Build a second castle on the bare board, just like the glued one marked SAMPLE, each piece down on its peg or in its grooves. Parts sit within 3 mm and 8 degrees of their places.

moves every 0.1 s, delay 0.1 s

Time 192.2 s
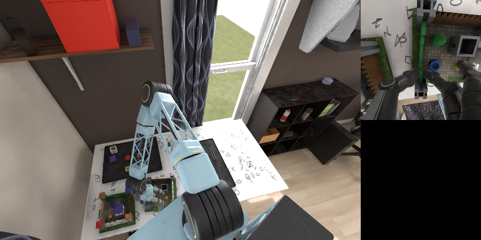C545 R450774346507600504600493507001t500486675i530595676m500511678r470595676e475611405

R500502500
hold
R501502500
R500500500
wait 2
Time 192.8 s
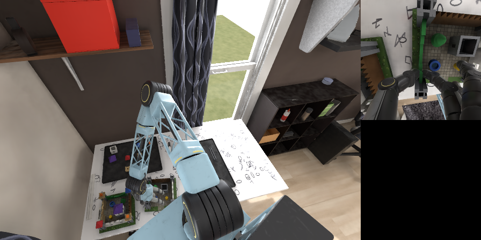C545 R450774346507600504600493507001t500486675i530595676m500511678r470595676e475611404

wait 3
R501500500t500509497m500485494
Rt500501500m500499500
Rt500499500m500501500
hold
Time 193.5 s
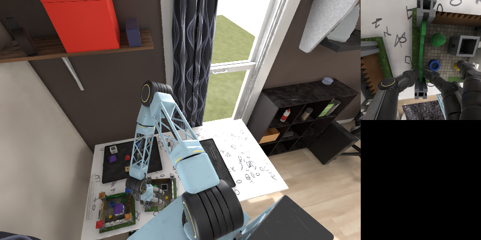C545 R450774346507600504600493507004t500485676i530595676m500513679r470595676e475611405

Rt500499499m500500499
Rm500500499
Rt500495500i500502499m500505500r500502499
Rt500492500i500515492m500509500r500515492
Rt500492500i500517491m500507500r500517491
Rt500496500i500516490m500503500r500516490
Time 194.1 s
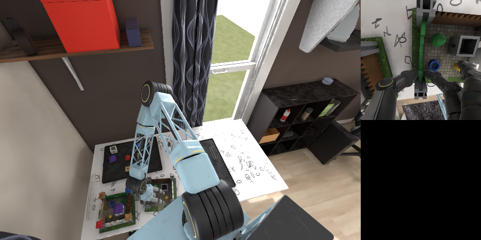C545 R451774346507600504600493507017t500479675i530603672m500519678r470604672e475611405

R500498500t500499500i500515490r500512491
R500495500i500512491r500509493
R500489500i500508493r500510492
R500483500i500503497
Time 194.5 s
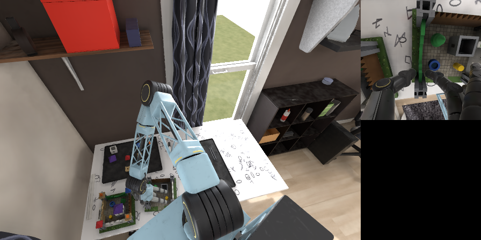C545 R451772346507600504600493507021t500476675i530621660m500521678r470619662e475609404

R500479500i500503497
R500477500i500503497
R500478500
R501481500i500503497
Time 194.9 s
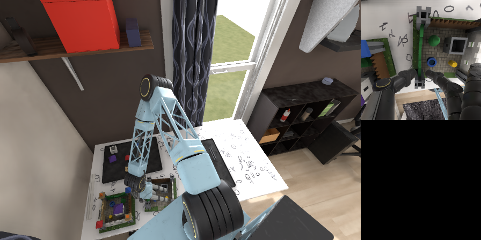C545 R451763346506600504600493507021t500477675i530619662m500521678r470624658e476598403

R500488500i500506494
R500495500
R500499500
hold
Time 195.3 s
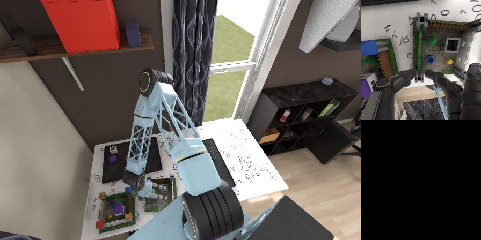C545 R451759346507600504600493507021t500477675i530619662m500521678r470624657e476595402

hold
R502496502
R505492504
R510490510
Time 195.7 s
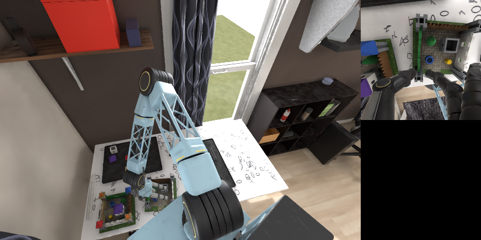C545 R452757347507600504600493507021t500477675i530619662m500521678r470624657e478592402

R516492515m500501500
R523494522500499500500e527487506
R528497527500498500500
R531499531
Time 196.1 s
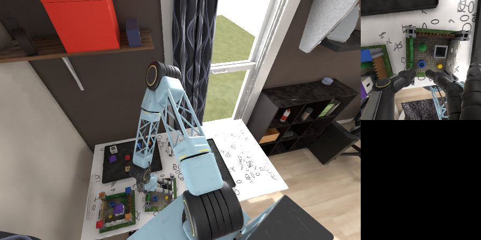C545 R461755356507600504599493508021t500477675i530619662m500521678r470624657e488587404

R533500533499498501500
R534500534499498501500
R534500534499498501500t500499500m500501500
R533500533500497501500i500503497
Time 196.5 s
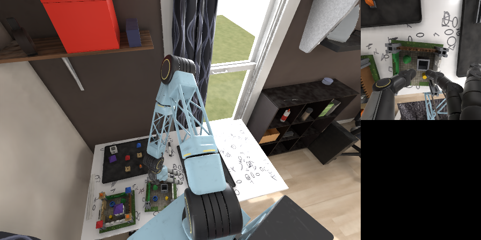C545 R475755370505600503599495512022t500476675i530619662m500522678r470624657e502581405

R533500533500497500500
R534500533499497500500i500506495e526488498
R534500534499497501500
R535501534500497501500i500508493
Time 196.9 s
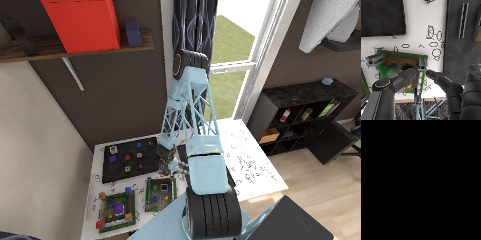C545 R490755385504600502599496516023t500476675i530622660m500522678r470624657e515575405

R534501534500497501500i500503497
R533501534499498501500
R534500534499498501500
R535500534500497500500
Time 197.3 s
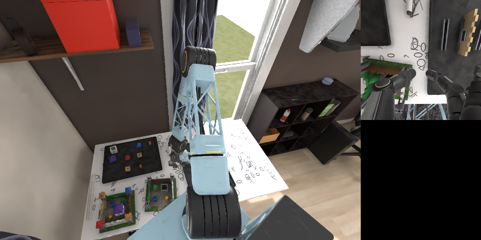C545 R504755400501600501598498520023t500476675i530624657m500522678r470624657e520572403

R535500534500497500500
R533500534500498501500
R533500534500498500500
R534500534500498500500
